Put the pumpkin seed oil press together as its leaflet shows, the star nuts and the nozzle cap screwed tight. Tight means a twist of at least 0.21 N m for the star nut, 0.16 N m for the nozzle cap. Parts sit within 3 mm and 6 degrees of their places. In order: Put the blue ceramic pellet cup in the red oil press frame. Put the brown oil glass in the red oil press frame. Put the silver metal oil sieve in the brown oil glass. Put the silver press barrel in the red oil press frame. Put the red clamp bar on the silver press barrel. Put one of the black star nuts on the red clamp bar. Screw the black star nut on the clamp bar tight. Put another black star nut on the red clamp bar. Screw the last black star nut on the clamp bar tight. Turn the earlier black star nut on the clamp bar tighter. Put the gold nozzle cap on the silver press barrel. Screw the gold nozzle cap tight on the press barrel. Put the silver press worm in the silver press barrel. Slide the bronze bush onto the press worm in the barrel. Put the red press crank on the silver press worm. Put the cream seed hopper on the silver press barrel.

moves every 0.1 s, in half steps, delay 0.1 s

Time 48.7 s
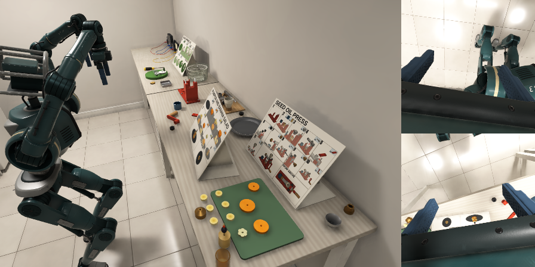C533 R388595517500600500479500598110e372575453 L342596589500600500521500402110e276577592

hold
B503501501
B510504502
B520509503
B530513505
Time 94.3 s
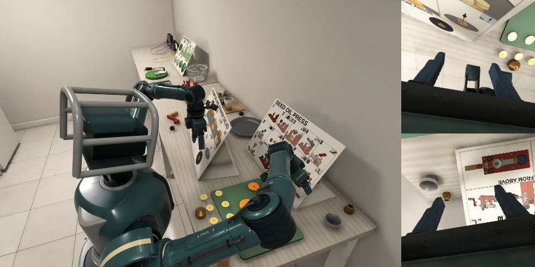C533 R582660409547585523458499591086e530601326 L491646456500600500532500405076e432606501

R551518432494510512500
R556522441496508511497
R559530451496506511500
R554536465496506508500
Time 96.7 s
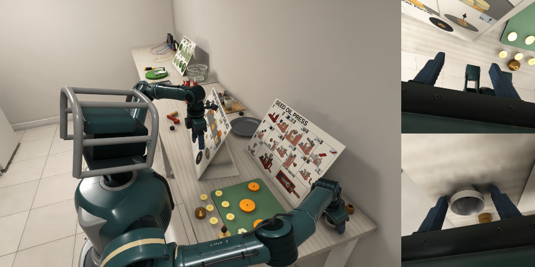C533 R611691389535593512469499595070e537626332 L491646456500600500532500405076e432606501

R500500500500500500493
hold
R500500500500500500493
hold
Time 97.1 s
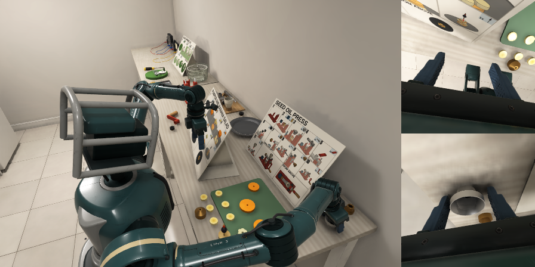C533 R611691389535593512469499595063e537626332 L491646456500600500532500405076e432606501

R500500500500500500493
hold
R500500500500500500493
hold
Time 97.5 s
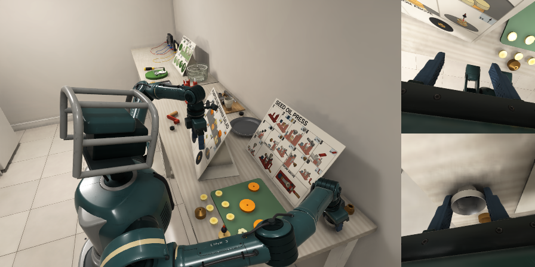C533 R611691389535593512469499595051e537626332 L491646456500600500532500405076e432606501

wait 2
R499492498
R498484497
R495474496
R492470499
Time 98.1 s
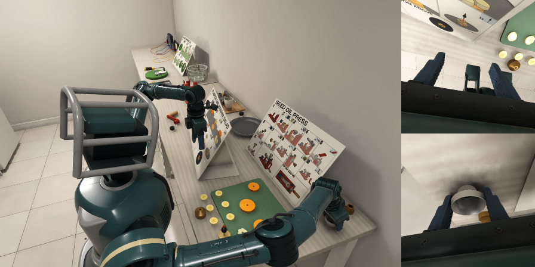C533 R611690389535593512469499595050e537625331 L491646456500600500532500405076e432606501

R493474500
R496482498e496482498
R499492498
R500496500
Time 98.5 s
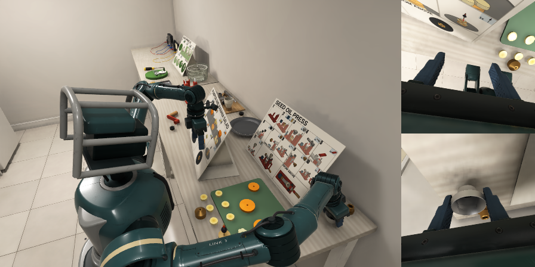C533 R609684389535593512469499595050e537621330 L491646456500600500532500405076e432606501

hold
hold
R490484487500504500500
R480468473499510498500
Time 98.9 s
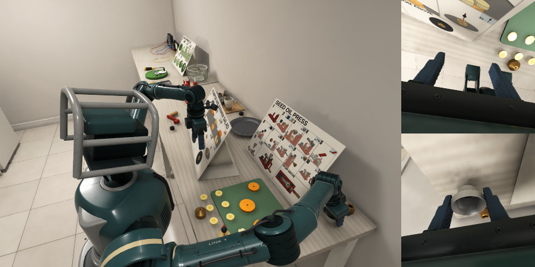C533 R609684388535593512469499595050e537621330 L491646456500600500532500405076e432606501

R470450460499516498500
R464444452498520501500
R463446447500524503500
R465456449498526501500
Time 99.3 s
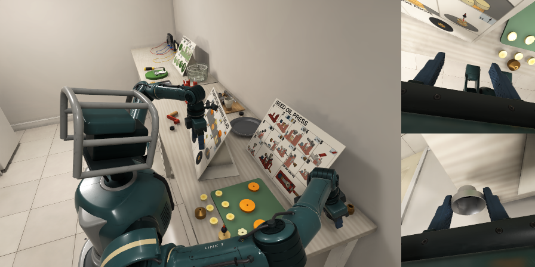C533 R602672379537593507482500598050e534611320 L491646456500600500532500405076e432606501

R464464452500528500500
R463472450500530500500
R463482450498532501500e487484460
R465488453500532503500
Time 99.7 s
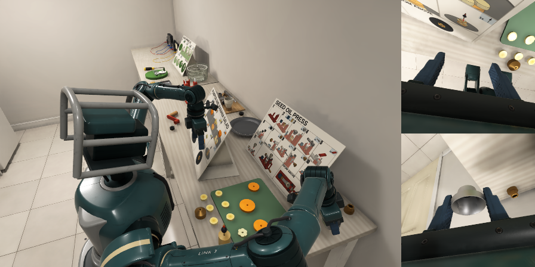C533 R594665368538592498504500600050e530602310 L491646456500600500532500405076e432606501

R465492453501532502500
R464492452500532500500 L500500497
R463492453498534501500e491502464 L502500483500508500500
R463492453498534501500 L504502465500516500500
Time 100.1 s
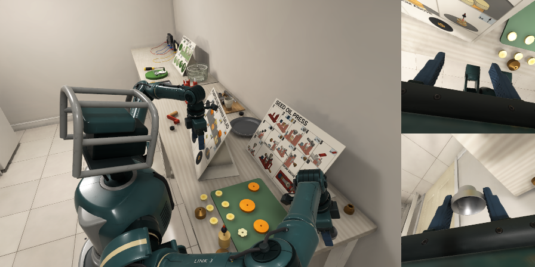C533 R586663357536593489529500596050e526600301 L491646455500600500531500405076e432605501

R463496453500534500500 L510506443500524500500
R461494454500532500500 L513506428500530500500
R461492454498532501500 L516504421500534500500
R461490454500534503500 L516506418500534500500e557466463
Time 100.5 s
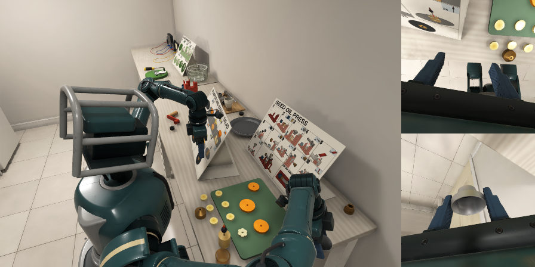C533 R577661347532593480552500585050e524600294 L493647442500600500512500401076e440601498

R461490454501534502500e488512464 L513506420500534500500
R463490453500534500500 L511504422500534500500
R465492453498534501500 L511506422499532498500
R464490455498532501500 L511508422497532500500
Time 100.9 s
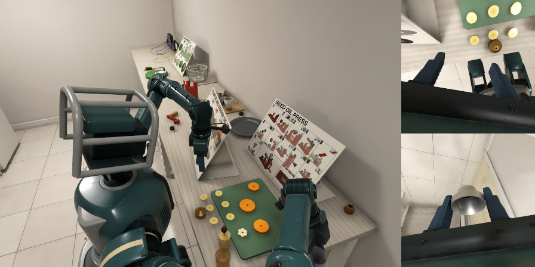C533 R568659336526593473573500569050e520601286 L496648424500600501485501401076e454594488

R462492456500532500500 L514508422498534501500
R461492454500534500500 L515506419500534500500e556486441
R464490455498534501500 L513506420499534498500
R465490456498532501500 L511506424499534498500
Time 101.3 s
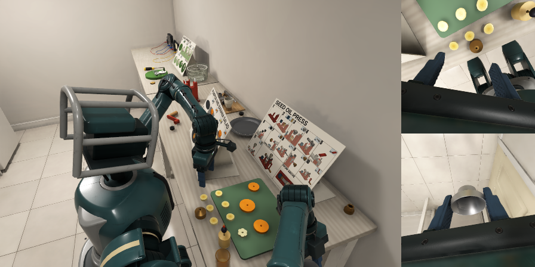C533 R560657326518593467588500548050e516601279 L499649406500600501460501408076e467590477

R471494464500526500500 L511508424500532500500
R478498474500518500500 L512508426500532500503e543498438
R489498486500510500500 L514508425499534498500
L513508428499534498495
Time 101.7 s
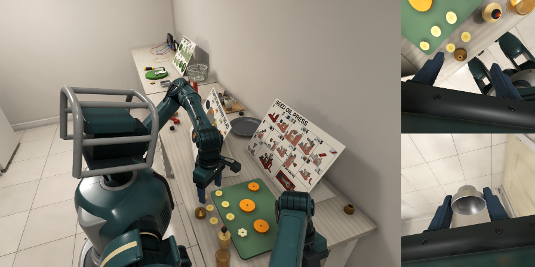C533 R554656319512593465595500532050e512603273 L502651389500600501438501422079e478590463

L513508428498534501500e535508434
L515508429498532501493
L515508426499532498500
L515508426499534498500
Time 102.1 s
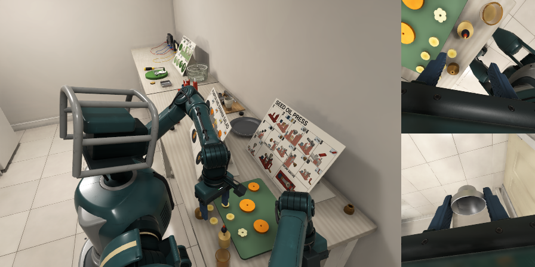C533 R554656319512593464595500531050e512603273 L505653373500600500420500440072e486592448

L512512429500532500500
L511516434500530500500e517516435
L509528441499526498500
L510540453499522498503
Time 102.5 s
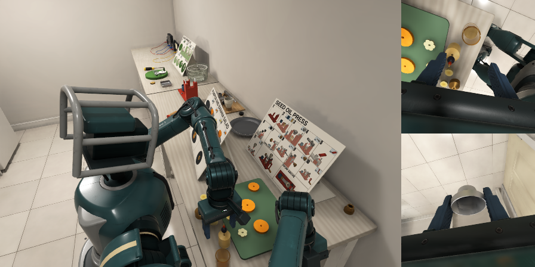C533 R554656319512593464595500531050e512603273 L507656358500600501408500461072e491596432

L507546472
L501544492
R498500501 L498526501499500498495
hold
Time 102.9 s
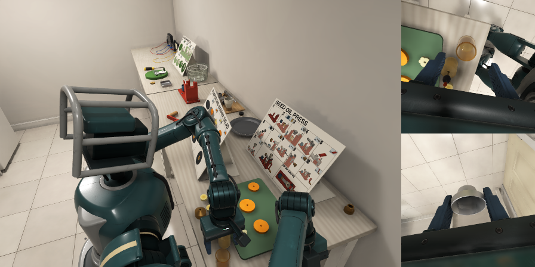C533 R554656319512593464595500531050e512603273 L508665353500600500405500468075e494601426

R500500500 L500500500500500500500
hold
L500500500
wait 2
L503514500
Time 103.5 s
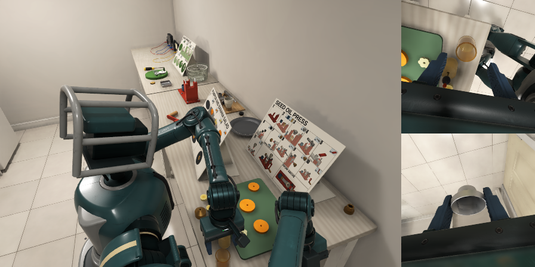C533 R554656319512593464595500531050e512603273 L508666353500600500405500469070e495602426

L503530500e503508498
L501546502
L501556504
L501562504
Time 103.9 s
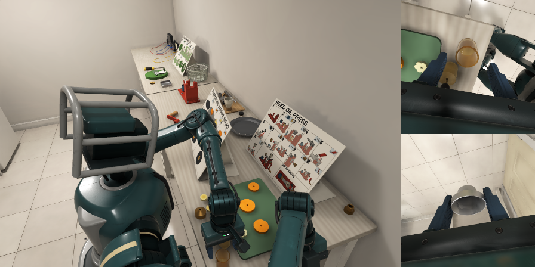C533 R554656319512593464595500531050e512603273 L509673353500600500405500469070e495604426

L501560504e508522497
L500548503
L498536501
L500518500
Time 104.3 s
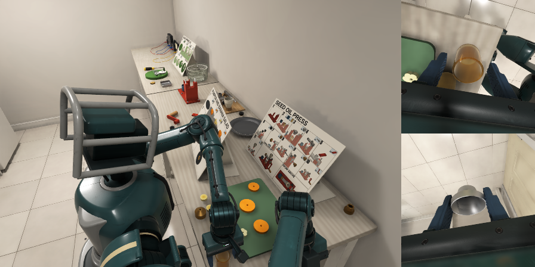C533 R554656319512593464595500531050e512603273 L509685354500600500405500469070e497609425

hold
L500500500
hold
L500500500500500500493
hold
L500500500500500500493
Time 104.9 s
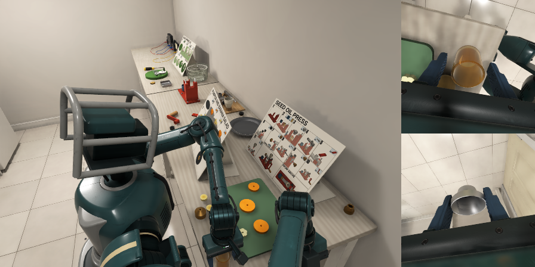C533 R554656319512593464595500531050e512603273 L509687354500600500405500469064e498610425

L500500500500500500493
hold
L500500500500500500493
hold
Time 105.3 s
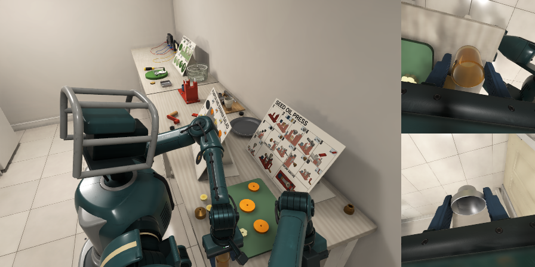C533 R554656319512593464595500531050e512603273 L509687354500600500405500469051e498610425

L500500500500500500493
hold
L500500500500500500493
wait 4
L500490500
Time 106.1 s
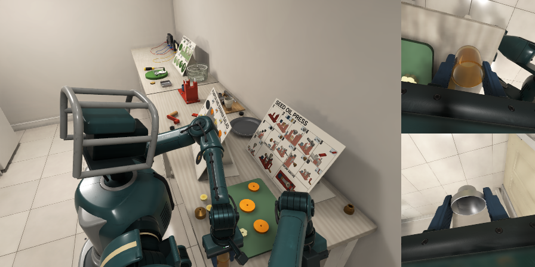C533 R554656319512593464595500531050e512603273 L509687354500600500405500469045e498610425

L500478500
L500468500
L500462500
L502464499
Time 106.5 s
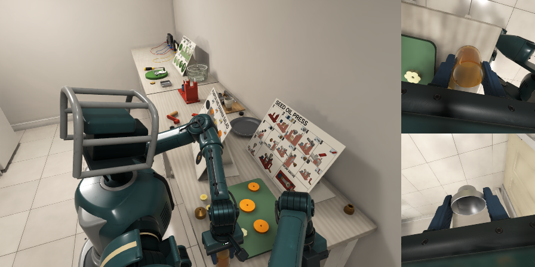C533 R554656319512593464595500531050e512603273 L509682354500600500405500469045e497609426

L502474499
L500486500
hold
L500500500
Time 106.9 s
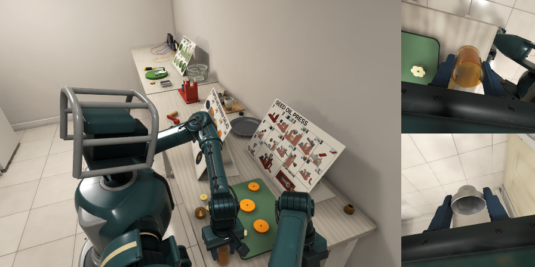C533 R554656319512593464595500531050e512603273 L509677354500600500405500469045e496607426

hold
L500498500e499492498
L500484500
L500464500
L498444501
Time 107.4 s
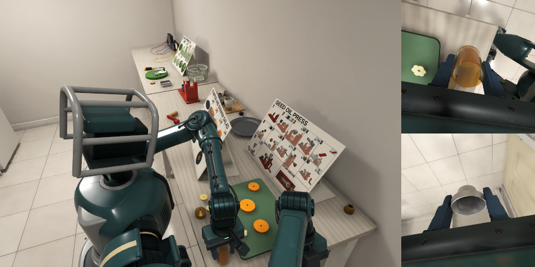C533 R554656319512593464595500531050e512603273 L509675354500600500405501469045e496605426

L498430504
L497428512e482468516
L495438524
L495450541
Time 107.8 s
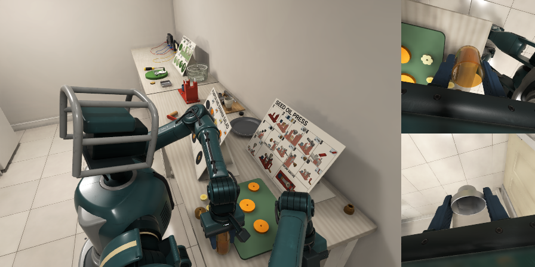C533 R554656319512593464595500531050e512603273 L508661355501600500405501469045e493600429

L495458556
L492468566e483484565
L492476573
L492478576
